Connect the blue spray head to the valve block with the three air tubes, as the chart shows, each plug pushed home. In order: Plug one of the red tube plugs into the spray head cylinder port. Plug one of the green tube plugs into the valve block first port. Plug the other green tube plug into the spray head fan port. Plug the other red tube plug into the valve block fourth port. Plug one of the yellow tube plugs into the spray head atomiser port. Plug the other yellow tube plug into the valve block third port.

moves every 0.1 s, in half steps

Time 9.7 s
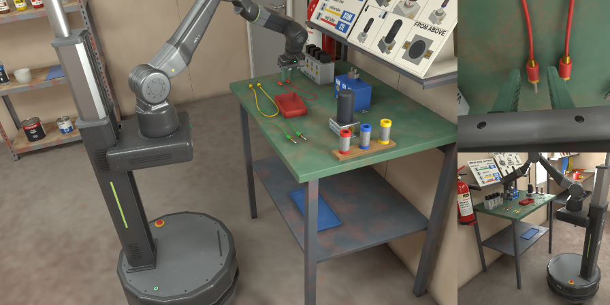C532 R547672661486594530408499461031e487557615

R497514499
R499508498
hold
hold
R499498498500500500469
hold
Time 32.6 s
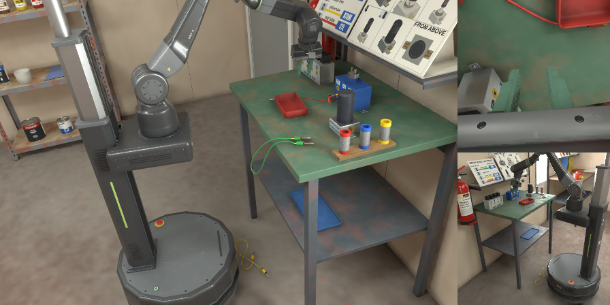C532 R559650624495594533401499489031e485543592

hold
hold
hold
hold
hold
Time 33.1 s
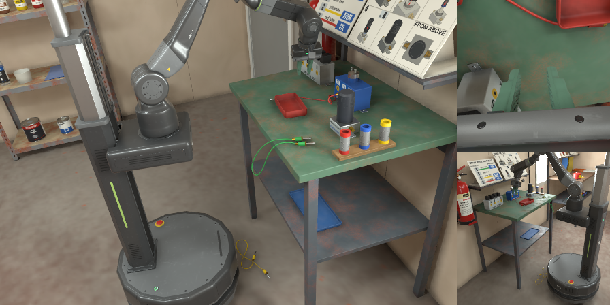C532 R559650624495594533401499489031e485543592

hold
hold
hold
hold
hold
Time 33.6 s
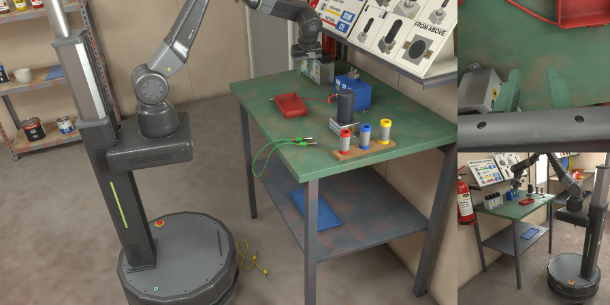C532 R559650624495594533401499489031e485543592

hold
hold
hold
hold
hold
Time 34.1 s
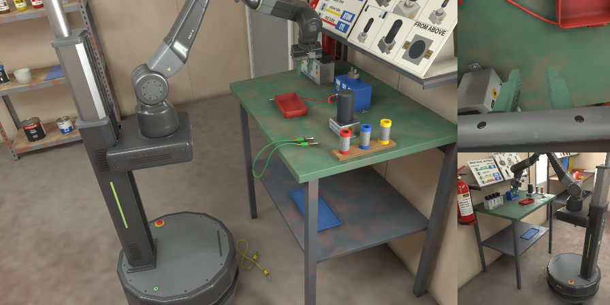C532 R559650624495594533401499489031e485543592

hold
R495498489500504500500
R492498474500512500500
R489496452500524500500
R484494435500532500505
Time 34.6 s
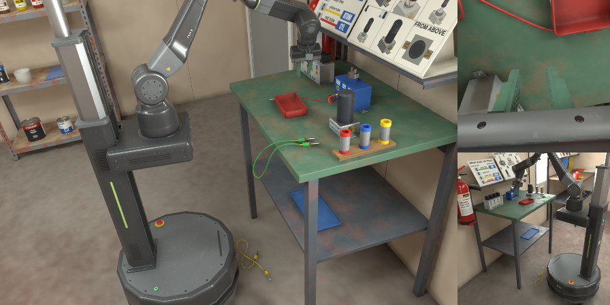C532 R558650619498594533400499498031e483540589

R483492427500538500500
R484494424500538500503
R484496424500538500500
R482496425499538498500
R483496427499538498500
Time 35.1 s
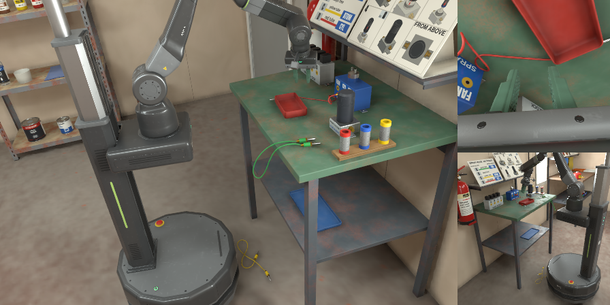C532 R554649599510594532405499533034e476533580

R483498427500538500500
R485498425500540500500
R484498424498540501500
R481500423498538501500
R483502422500538500500
